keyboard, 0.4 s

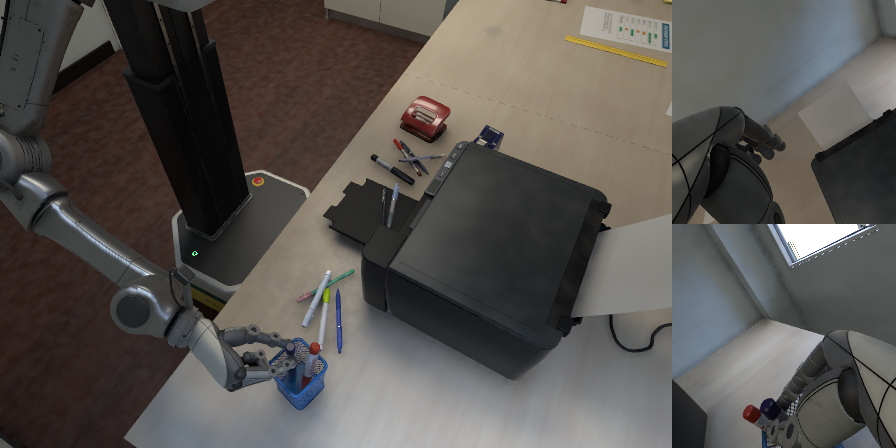R -80 699 278, 87 42 26, 29 0 -96, 3, tips 16 38 134, 17 65 135, 7 48 69, -11 46 61. L 250 265 676, 0 100 0, -88 0 48, 104, tips 9 10 133, 25 -112 135, 6 -113 135, -11 -113 131. Camera 829, 0 79 61, 100 0 0

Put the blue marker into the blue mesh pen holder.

R> f5 x3 thumb 0 -5 2 index -1 6 3
